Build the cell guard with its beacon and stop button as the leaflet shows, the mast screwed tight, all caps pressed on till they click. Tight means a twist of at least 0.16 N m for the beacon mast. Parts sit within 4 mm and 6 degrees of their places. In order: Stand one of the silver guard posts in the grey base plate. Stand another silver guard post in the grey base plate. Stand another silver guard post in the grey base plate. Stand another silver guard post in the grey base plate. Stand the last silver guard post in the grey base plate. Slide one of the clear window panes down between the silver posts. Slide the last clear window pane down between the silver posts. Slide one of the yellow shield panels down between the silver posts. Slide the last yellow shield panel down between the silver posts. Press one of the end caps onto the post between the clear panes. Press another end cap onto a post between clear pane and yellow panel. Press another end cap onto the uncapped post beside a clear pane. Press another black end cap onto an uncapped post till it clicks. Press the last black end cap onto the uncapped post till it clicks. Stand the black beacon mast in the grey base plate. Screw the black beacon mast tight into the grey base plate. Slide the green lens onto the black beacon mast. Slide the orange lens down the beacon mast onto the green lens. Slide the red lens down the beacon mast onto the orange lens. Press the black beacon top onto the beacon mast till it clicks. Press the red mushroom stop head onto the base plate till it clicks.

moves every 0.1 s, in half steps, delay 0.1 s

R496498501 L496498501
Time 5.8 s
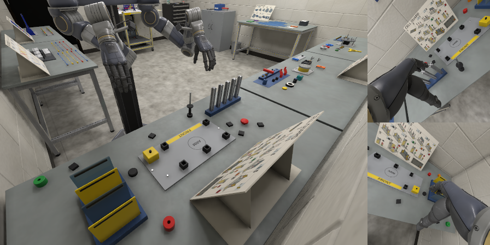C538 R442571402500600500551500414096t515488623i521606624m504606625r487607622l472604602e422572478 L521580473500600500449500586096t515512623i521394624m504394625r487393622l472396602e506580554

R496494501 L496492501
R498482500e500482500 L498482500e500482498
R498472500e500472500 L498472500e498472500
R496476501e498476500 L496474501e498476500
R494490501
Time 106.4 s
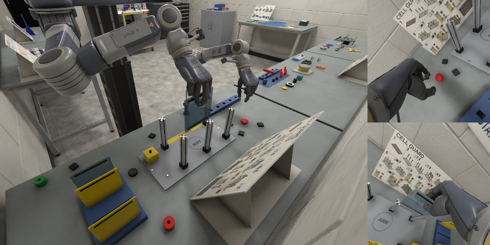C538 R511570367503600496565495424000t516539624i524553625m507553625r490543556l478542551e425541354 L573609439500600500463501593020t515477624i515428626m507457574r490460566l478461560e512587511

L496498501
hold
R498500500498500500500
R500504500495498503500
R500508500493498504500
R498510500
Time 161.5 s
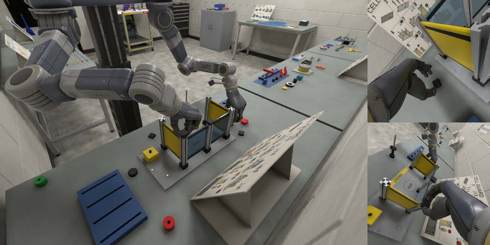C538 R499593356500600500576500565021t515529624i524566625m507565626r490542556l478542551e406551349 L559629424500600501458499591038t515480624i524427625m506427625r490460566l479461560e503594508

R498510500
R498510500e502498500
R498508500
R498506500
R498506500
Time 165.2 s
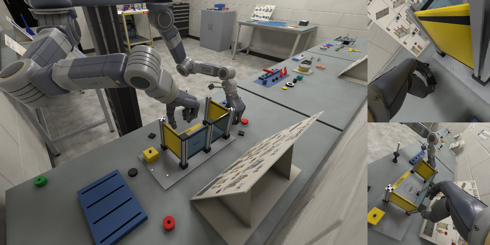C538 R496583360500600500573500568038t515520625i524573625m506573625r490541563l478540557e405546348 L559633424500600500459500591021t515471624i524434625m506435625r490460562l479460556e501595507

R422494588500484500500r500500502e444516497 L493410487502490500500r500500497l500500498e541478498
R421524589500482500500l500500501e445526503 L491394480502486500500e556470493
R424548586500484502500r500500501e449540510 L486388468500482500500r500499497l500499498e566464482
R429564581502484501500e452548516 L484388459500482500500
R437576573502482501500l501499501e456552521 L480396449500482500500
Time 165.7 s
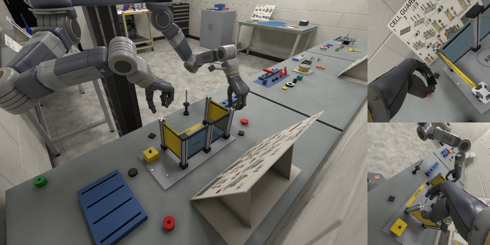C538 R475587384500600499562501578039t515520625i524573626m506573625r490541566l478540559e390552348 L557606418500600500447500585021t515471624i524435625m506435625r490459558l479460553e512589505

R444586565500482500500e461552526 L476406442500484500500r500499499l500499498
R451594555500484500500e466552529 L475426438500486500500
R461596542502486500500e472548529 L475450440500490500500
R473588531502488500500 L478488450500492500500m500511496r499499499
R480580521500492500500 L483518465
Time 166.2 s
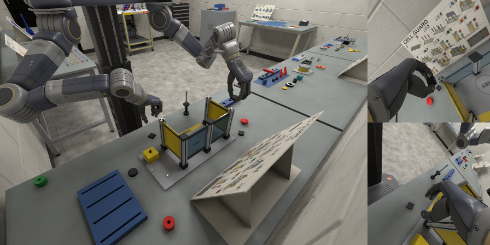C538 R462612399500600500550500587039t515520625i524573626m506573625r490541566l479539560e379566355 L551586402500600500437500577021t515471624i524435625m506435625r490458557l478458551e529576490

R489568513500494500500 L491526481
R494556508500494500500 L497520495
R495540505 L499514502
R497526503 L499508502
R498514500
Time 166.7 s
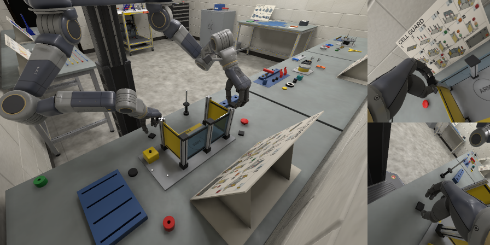C538 R460628401500600500546500589039t515520625i524573626m506573625r490541566l479539560e377573360 L549591398500600500436500576021t515471624i524435625m507435625r490458556l478458551e527578487

hold
R500500500 L499500502
hold
R499500502
hold
L498500500500498500500
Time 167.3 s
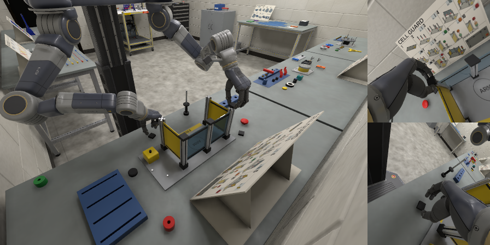C538 R460629401500600500546500589039t515520625i524573626m506573625r490541566l479539560e377574361 L549592398500600500436500577021t515471624i524435625m507435625r490458556l478458551e527578487

hold
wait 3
L499498502
L497498503
hold
hold
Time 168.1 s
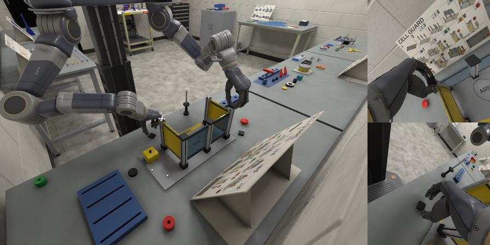C538 R460629401500600500546500589039t515520625i524573626m506573625r490541566l479539560e377574361 L549592398500600500435500576021t515471624i524435625m507435625r490458556l478458551e527578487

hold
L499504504500506500500
L501508504500510500500
L501510504
L499510502498502500500
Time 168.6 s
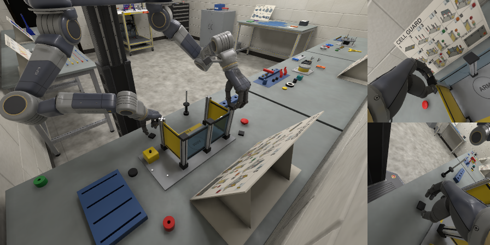C538 R460629401500600500546500589039t515520625i524573626m506573625r490541566l479539560e377574361 L549593399500600501438499579021t515471624i524435625m507435625r490458556l478458551e527579488

L499508502
L499508502
L498508500
L498508500
hold
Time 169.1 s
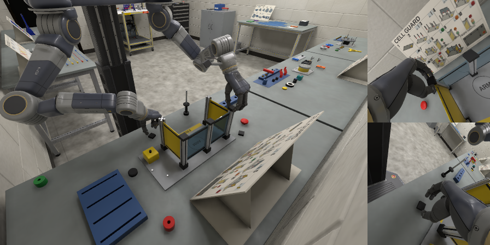C538 R460629401500600500546500589039t515520625i524573626m506573625r490541566l479539560e377574361 L549596399500600500439500579021t515471624i524435625m507435625r490458556l478458551e525581489

hold
hold
R500518500t500501500m500499500e504500499 L498506500
R500536500 L498514500
R500538500 L499518502
R500532500 L499524504
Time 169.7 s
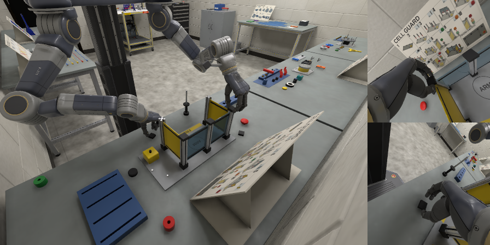C538 R460633401500600500546500589038t515520625i524573626m506573625r490541566l479539560e377575361 L549597398500600499439501579021t515471624i524435625m507435625r490458556l478458551e524581489

R500518500
L500520502
R502500500
hold
L499520502502500501500
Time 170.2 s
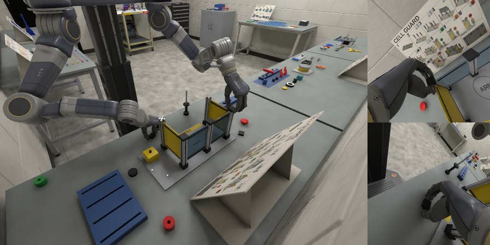C538 R460638401500600500546500589037t515521625i524573626m506572625r490541566l479539560e377577363 L549598398501600499439501579021t515471624i524435625m507435625r490458556l478458551e524582489

hold
hold
hold
R502500501
hold
R502500500
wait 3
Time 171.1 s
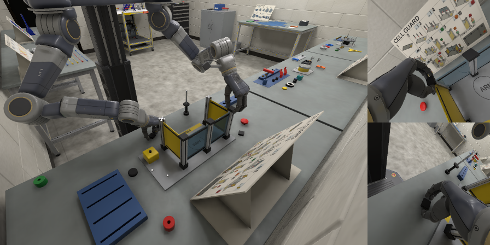C538 R461638401500600500546500589037t515521625i524573626m506572625r490541566l479539560e377577363 L549598398501600499439501579021t515471624i524435625m507436625r490458556l478458551e524582489

Rt500506500i500493500m500495500 L499510504t501488497i499505499m500505498
R502502500 L499500504t500501500i500501500m500501500
Rt500505500i500493500m500495500 L500500502t500501500i500499500m500499500
R499500502t500505500i500493500m500495500 Lt500502500i500497500m500497500
Rt500505500i500493500m500495500 Lt500502500i500496500m500496500
Rt500502499i499497499m500499500 L497496503t500506500i500493500m500493500r500501502l500501501
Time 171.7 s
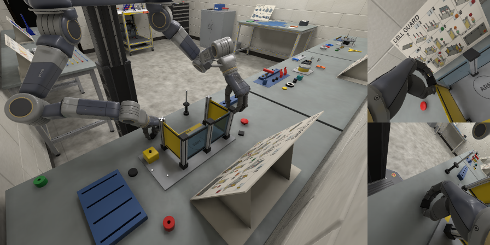C538 R461638401500600500546500589025t515526625i524565626m506566625r490541566l479539560e377577363 L550598399500600500439500579026t515474624i524433625m507434625r490458556l478458551e524582489

Rt501511497i499495498m500497498r500500499l500500499 L499476502t500507500i500495500r501503503l501502505
R498498500t502520494i498491497m500493497r500500497l500500497 L503460503500502500500t500504500r500501506l500501504e523476494
R500484500t503525492i498488496m499490496l501500497 L525474510500506500500r500501504l501502504e520478507
R500466500i498487496r500500497 L546500520500514500500r500500503l500501504
R500446502498504500500m499489496r500500497l501501497 L548518521500528500500r500500502l501500504
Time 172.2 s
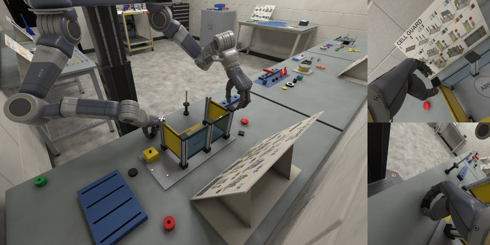C538 R461637401500600500546500589022t515528624i524564626m506565625r490541563l479539557e377576362 L552592400500600500440500580038t515480624i524427625m507427625r490460561l478460555e527578489

R504430499500510500500 L539526517500542500500r500500502
R508412492500516500500m500490496r500500497l500500498e499468478 L530530513500548498500r500500502
R513398485500520500500r500500497l500500498e506460472 L524530513498550499500r500500502l500500501
R519390477500522500500e511458471 L521530511498550500500r500500502
R526388469500526500500e520456471 L519530510500550500500
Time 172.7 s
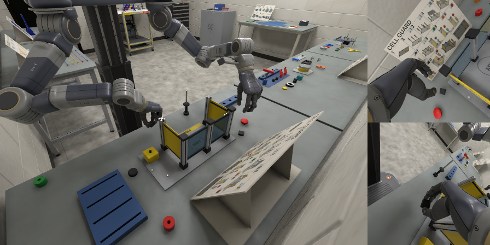C538 R463615399500600499555500583021t515528624i524563626m506565625r490540559l479539554e377569357 L562600404500600500475500597038t515480624i524427625m507427625r490460565l479461559e528577495

R534396463500526500500r500501498l500501499e528452471 L516534508500550498500
R537408458500522500500e530450472 L516536506500550498500
R540426453500518500500 L514538507500548500500
R542450453500516500500r499501499l500501499 L514542507500544500500
R534488461500510500500 L510554506500530500500
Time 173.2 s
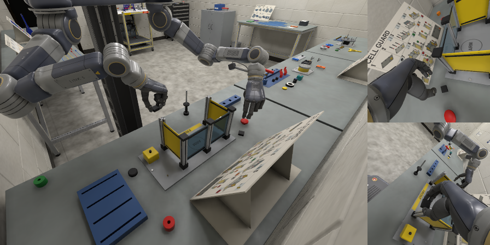C538 R473589388500600499572500569021t515528624i524563626m506565625r491541557l479541552e384556350 L568609406500600500522500598038t515480624i524427625m507427625r490460566l479461560e531573491

R522518472500506500500 L508562506500516498500
R511526485500504500500 L503560505
R501522496 L500550502
R498512500 L496538501
R498506500 L496524501
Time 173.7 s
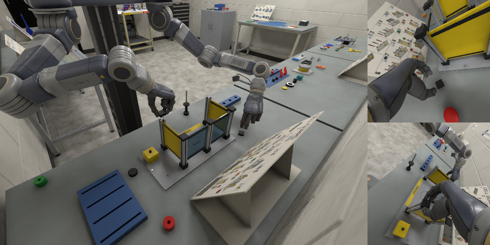C538 R479591381499600500576501565021t515528624i524563626m506565625r490542556l478541551e387557350 L570625407500600500536500593038t515480624i524427625m507427625r490460566l479461560e530574486

L498512500
R498502500 L498504500
hold
hold
L499500502
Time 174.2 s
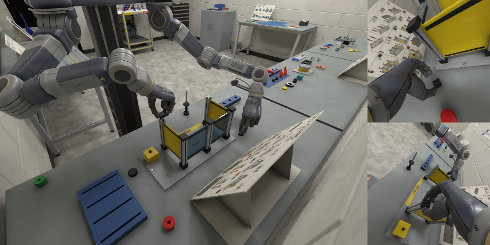C538 R479592381499600500576501565021t515528624i524563626m506565625r490542556l478541551e387557350 L570629407500600500536500593038t515480624i524427625m507427625r490460566l479461560e530575485

hold
L498498500
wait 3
R497500503
R495500503
hold
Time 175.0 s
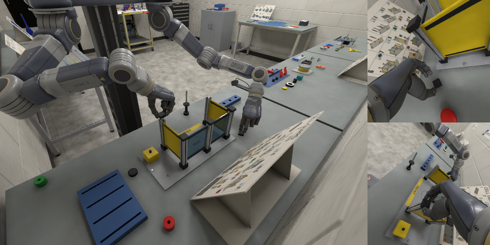C538 R478592381499600500576501565021t515528624i524563626m506565625r490542556l478541551e387557350 L570629407500600500536500593038t515480624i524427625m507427625r490460566l479461560e530575485

hold
hold
R500504500501504498500
R500508498501506498500
R498510499500504500500
R498510500
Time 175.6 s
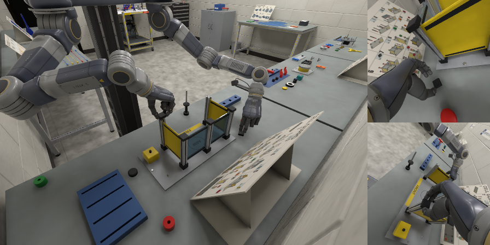C538 R479593381500600500578499563021t515528624i524563626m506565625r490542556l478541551e386559350 L570629407500600500536500593038t515480624i524427625m507427625r490460566l479461560e530575485

R499508502
R499508502e500498498
R498508500
R498508500
hold
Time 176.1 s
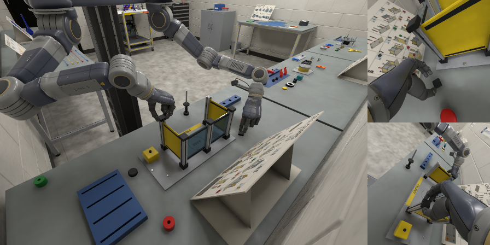C538 R479596381500600500578500563021t515528624i524563626m506565625r490542556l478541551e385559350 L570629407500600500536500593038t515480624i524427625m507427625r490460566l479461560e530576485

hold
hold
R498508500 L496518501500502500500t500496499i499501500e503496495
R498514500 L497536503t500492499i499503500m499503500r500500498l500500498
R496520501 L497540503t500497500i500501500m499500500r500499500l500500499
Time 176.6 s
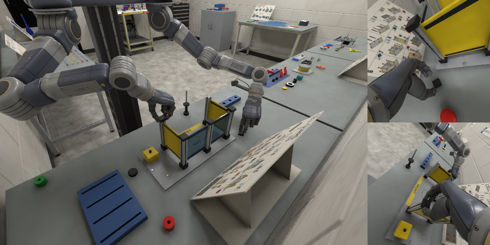C538 R479597381500600500578500563021t515528624i524563626m506564625r490542556l478541551e385560351 L570631407500600500537500593038t515479624i524427625m507427625r490460566l479461560e530575485

R496524501 L498534500t500502500i500499500r500500501l501500500
R498522500 L500518498l500500501
Lt500503500l500500501
R496518499
hold
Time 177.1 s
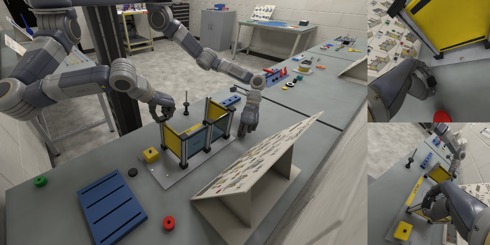C538 R479598381501600500578499563021t515527624i524562625m506563624r490542556l478541551e385561351 L569638407500600500537500593037t515479624i523427625m506427625r490460566l479461560e529576483

hold
L498500500
hold
R496512499t501513497i499494498m500495499 Lt500496500i500504500m500504500
R496504499t500499500i500499500m500499500 L500500500
R496502501t500498500i500501500m500501500 Li500504500m500504500
R498502500t500498500i500503500m500503500 Lt500497500i500504500m500504500
Rt500498500i500504500m500504500 L496498501i500504500m500504500
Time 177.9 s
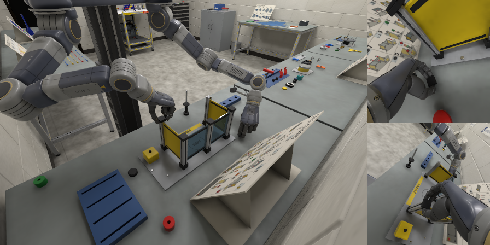C538 R479598381500600500578500563025t515524625i524564626m506565624r490542556l478541551e385561351 L570638407500600500537500593029t515475624i523432625m506431625r490460566l479461560e529577483

Rt500494500i500510500m500508501r500499502l500499501 Lt500497500i500504500m500504500
R496486501t500495500i500508500l500499504 Lt500502500i500504500m500504500
R496466501t500497500r500499506l500499503 Lt500498500i500501500m500501500
R481458490500496500500r500499504l501499505 L499490502t501488497i499504498m500503498r500500498l500500498
R456466469500490500500t501500500l501499504e466482496 L499474504t502478494i499507497m500506497r500500497l501500497
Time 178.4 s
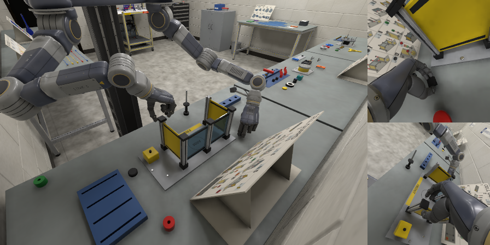C538 R478594381500600500578500563039t514519624i524574626m506573625r490540561l478540555e385559351 L570638407500600500537500593025t515475624i524436625m506435625r490460566l479461560e529577483

R430480449500482500500r500500502l501499504e445490503 L499454513500504500500t502478493i499510497m500509496r500500497
R413494437500474500500t500501500r500500502l500500502e439500511 L500438525500508500500i499511497r500500497l501499497
R406508432500468500500r500500502e440502514 L496422536500512500500m500510496r500500497
R403518431500466500500r500500502l500500501e448502516 L489410548500516500500r500500497l500500498
R406526434500466502500r500500502e458502514 L476400553500520502500r500500497l500500498
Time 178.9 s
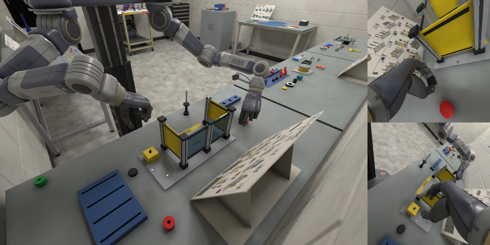C538 R457592365501600500562500579039t515520624i524574626m506573625r490540564l478539559e371557352 L569622413500600500543500590021t515471624i524435625m507435624r490460561l479460555e530574489

R413530439500468502500e470500511 L461396552500524502500
R423536444500472502500e478502509 L443398545500526502500r500499497l500499498
R433540452500476502500e485500506 L425404532500528502500
R448540463500482500500e491502504 L410416519502528501500
R462538472500486500500 L402430505502524501500r499499499l500499498e504492507
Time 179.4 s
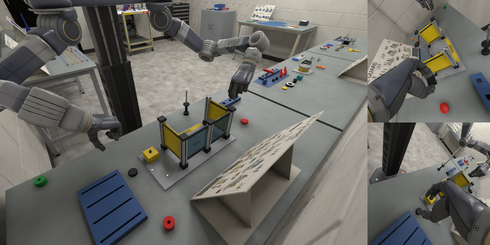C538 R436601350500600501539499592038t515520624i524574626m506573625r490540566l478539560e362558356 L555595425500600500563500578021t515471624i524435625m507435624r490459558l479459552e532570500

R475536483 L403450497500520502500e507484511
R486530493499498502500 L408470493500518502500e504490507
R494520499 L420492492500514502500r500499499e496506499
L438514492500510502500e489520496
R500502500 L460526495e487522499
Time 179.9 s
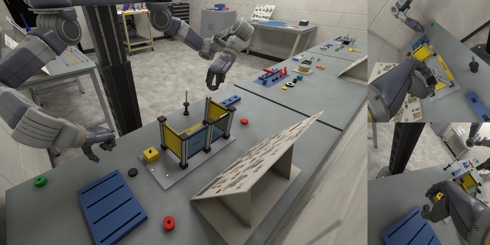C538 R431609346500600501535500594038t515520624i524574626m506573625r490540566l478539560e360560358 L531586423501600501575499566021t515471624i524435625m507435624r490458556l478458551e532569502

L481526498
L494516501
L499508502
R499498502 L499504502
L499502502
